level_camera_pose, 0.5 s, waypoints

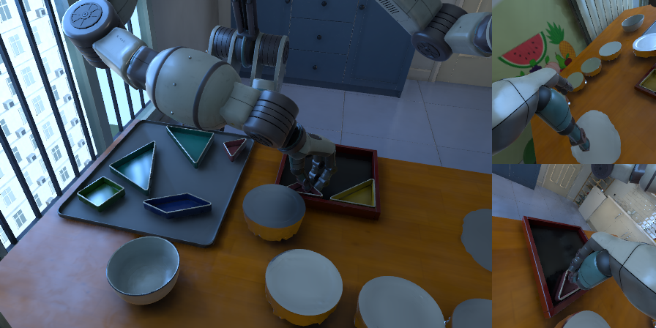R 163 560 650, 10 100 -2, 86 -7 50, 0, tips 21 49 152, 30 66 154, 6 68 154. L 524 367 506, 0 100 0, 53 0 85, 119, tips 21 13 152, 30 -130 154, 6 -130 154. Camera 596, 1 62 79, 100 -2 0
R541640413510600498586493550000t500500500i500500500m500500500 L631592376500600500553500585119t500500500i500500500m500500500

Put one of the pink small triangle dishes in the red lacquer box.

R540640412510600498586493550000t501516494i500489496m500494497
